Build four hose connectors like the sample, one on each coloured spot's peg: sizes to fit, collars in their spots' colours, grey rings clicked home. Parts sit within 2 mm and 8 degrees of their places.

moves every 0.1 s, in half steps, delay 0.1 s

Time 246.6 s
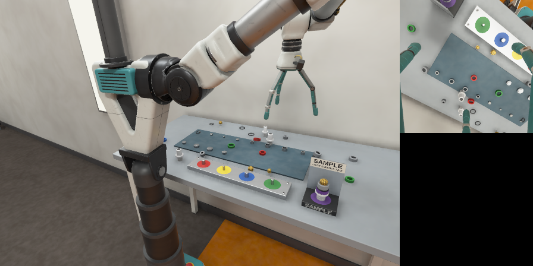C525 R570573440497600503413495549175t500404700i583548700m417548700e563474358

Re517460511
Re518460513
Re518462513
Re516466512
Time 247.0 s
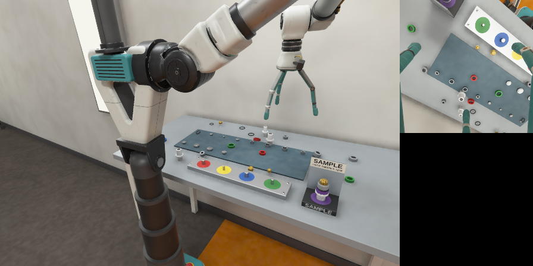C525 R570573440497600503413495549175t500404700i583548700m417548700e566468360

Re515472511
R500498497e512478508
Re509482505
hold
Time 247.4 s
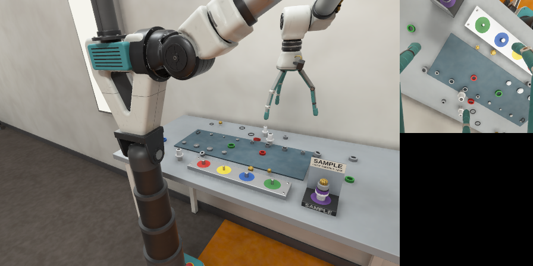C525 R570573440497600503413495549175t500404700i583548700m417548700e569463362

hold
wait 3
R497500497
R497502494501500501500
R494506489502498504500
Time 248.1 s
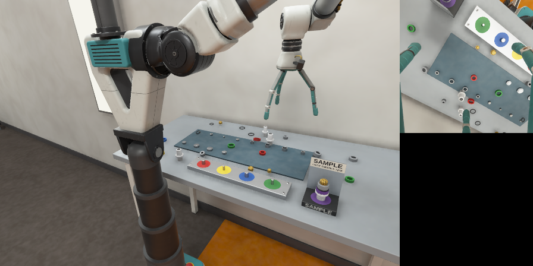C525 R570573440497600504413495549175t500404700i583548700m417548700e569462362

R492512482503496506500e509528476
R486518477502494507500e514542467
R482524475503492508500e517556461
R474530476503490511500e517570458
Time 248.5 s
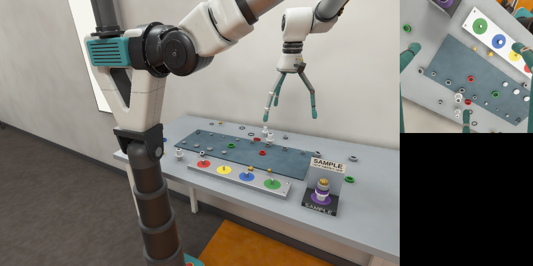C525 R568575437494600505412492547175t500404700i583548700m417548700e570465359

R465534479503486514500e518584457
R454540485505482515500e521596462
R443544491506476517500e524608468
R432546500508470518500e526618481
